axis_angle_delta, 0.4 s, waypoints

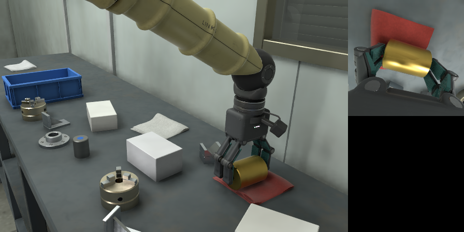R 848 -583 833, -1 0 -100, -100 4 1, 98. Camera 361 -1016 1219, 53 76 -37, 83 -56 1

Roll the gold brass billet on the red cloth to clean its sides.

position: -0.1 -0.7 -0.1; rotation: 0.09 0.03 -1.00 0.7
